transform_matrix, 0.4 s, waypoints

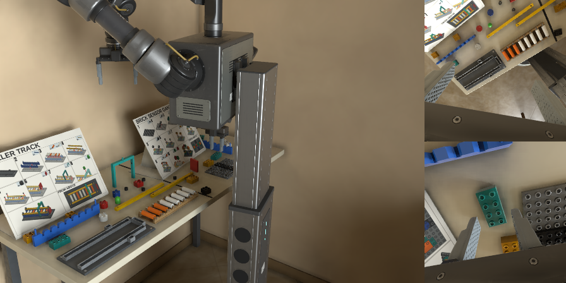R 215 -500 57, 0 0 -100, -98 18 0, 46. L 370 99 511, 0 0 -100, -87 -49 0, 110. Base. Camera -477 1355 855, 34 -87 -36, -93 -37 2
right matrix: -0.184 -0.983 -0.001 0.215 -0.983 0.184 -0.002 -0.500 0.002 0.000 -1.000 0.057; gripper: 0.046
left matrix: 0.488 -0.873 0.001 0.370 -0.873 -0.488 -0.002 0.099 0.003 0.000 -1.000 0.511; gripper: 0.110
base: 0.000 0.000 0.000

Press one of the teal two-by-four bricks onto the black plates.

right matrix: -0.098 -0.995 -0.001 0.218 -0.995 0.098 -0.002 -0.506 0.002 0.001 -1.000 0.045
left matrix: 0.484 -0.875 0.001 0.371 -0.875 -0.484 -0.006 0.099 0.006 0.002 -1.000 0.511
base: 0.000 0.000 -0.001
